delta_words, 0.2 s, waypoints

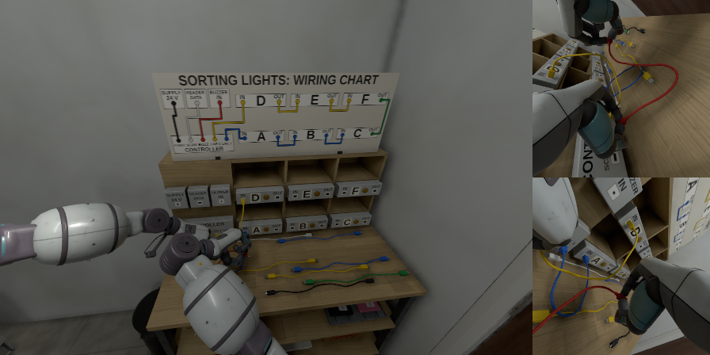R -74 581 476, 50 86 7, 49 -35 80, 0, tips 24 47 132, 27 76 135, 9 56 79. L -269 640 588, -5 90 44, -99 0 -12, 0, tips 24 -43 133, 27 -71 135, 9 -55 79. Base. Head 0 29. Camera 695, 0 48 88, 100 0 0

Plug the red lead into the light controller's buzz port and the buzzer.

R left 3 away 1 tipaway 0 open 1t501503499i501497499m500499502 L right 4 down 6 away 15 tipaway 0 open 1t501494498i501506497m500500501 B500500500
